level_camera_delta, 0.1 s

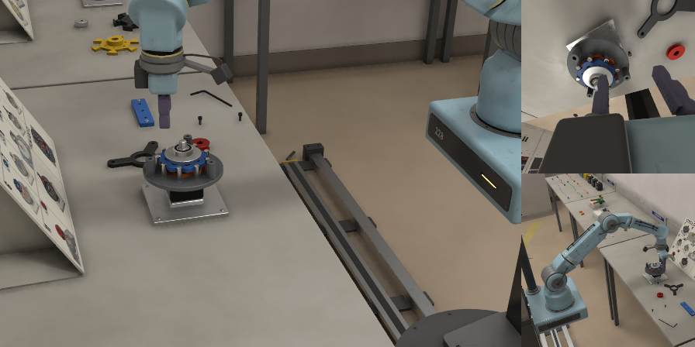R -136 605 1230, 0 100 0, -7 0 100, 56. Base. Camera 743, 1 49 87, 100 -2 0

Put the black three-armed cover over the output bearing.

R480501528500489500499 B500500500
